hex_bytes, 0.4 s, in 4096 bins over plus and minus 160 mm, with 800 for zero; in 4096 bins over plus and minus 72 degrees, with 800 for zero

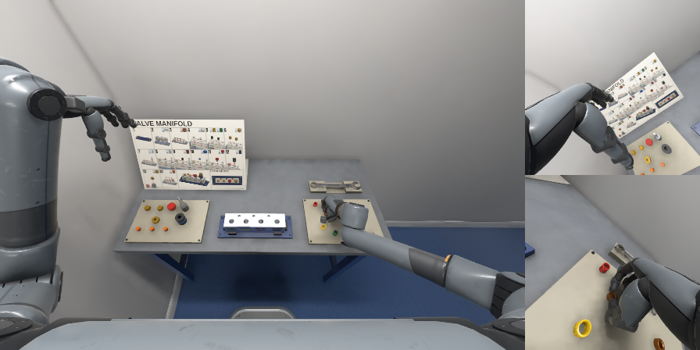R 274 751 384, 0 100 -1, 0 1 100, 4, tips 16 31 107, 25 58 109, 6 44 71, -13 41 63. L -356 315 366, 0 100 0, 0 0 -100, 96, tips 17 13 122, 29 -106 123, 6 -107 125, -18 -107 121. Base. Head 0 52. Camera 752, 0 78 62, 100 0 0

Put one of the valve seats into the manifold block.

801801746800800800FFF8008008008008008008008017DD7FF8017DC800800800800800800000800800800800800800800800800800800800800800800800800
